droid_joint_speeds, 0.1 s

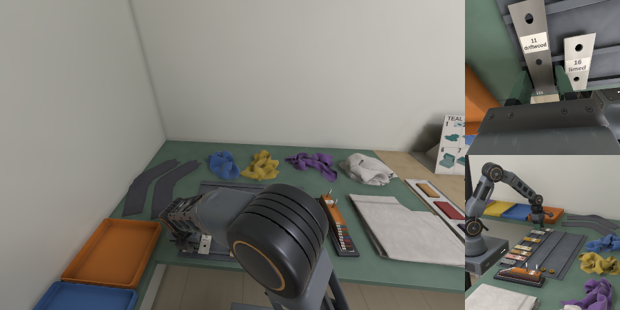R joints -57 24 110 -9 42 62, 318 359 26, 13 0 -99, 2 -100 0, 44. Torso joints 405. Base. Camera 27 176 628, 80 9 -60, 11 -99 0

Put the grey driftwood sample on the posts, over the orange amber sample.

[0.00, 0.00, 0.00, 0.00, 0.00, 0.00, 0.66, 0.000, 0.000, 0.000, 0.00]
